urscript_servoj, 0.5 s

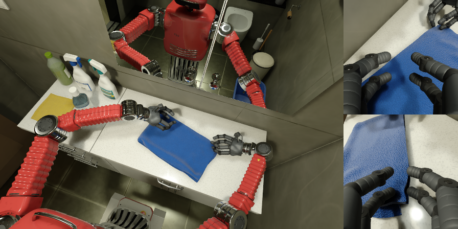R joints 78 42 -41 37 -66 101 -159, 656 -363 39, 8 86 -50, 92 -25 -29, 18, tips 18 -17 147, 18 17 147, -18 17 147, -18 -17 146. L joints 100 20 -82 83 -93 47 -85, 664 -106 127, 39 -69 -61, -87 -50 0, 29, tips 18 22 147, 18 -22 146, -18 -22 146, -18 22 146. Torso joints 313. Camera 257 -206 922, 48 11 -87, 32 -95 5
servoj([1.3621, 0.7337, -0.7200, 0.6469, -1.1515, 1.7614, -2.7697]) # right
rq_move(218) # right
set_thumb([0.018, -0.017, 0.147]) # right
set_index([0.018, 0.017, 0.147]) # right
set_middle([-0.018, 0.017, 0.147]) # right
set_ring([-0.018, -0.017, 0.146]) # right
servoj([1.7471, 0.3421, -1.4330, 1.4560, -1.6293, 0.8122, -1.4807]) # left
rq_move(197) # left
set_thumb([0.018, 0.022, 0.147]) # left
set_index([0.018, -0.022, 0.146]) # left
set_middle([-0.018, -0.022, 0.146]) # left
set_ring([-0.018, 0.022, 0.146]) # left
set_torso([0.313])

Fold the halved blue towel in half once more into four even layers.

servoj([1.2792, 0.8020, -0.6819, 0.8232, -1.1342, 1.6676, -2.7906]) # right
rq_move(231) # right
set_thumb([0.018, -0.013, 0.145]) # right
set_index([0.018, 0.011, 0.145]) # right
set_middle([-0.018, 0.012, 0.145]) # right
set_ring([-0.018, -0.012, 0.145]) # right
rq_move(196) # left
set_thumb([0.018, 0.023, 0.147]) # left
set_index([0.018, -0.023, 0.146]) # left
set_middle([-0.018, -0.023, 0.146]) # left
set_ring([-0.018, 0.023, 0.146]) # left
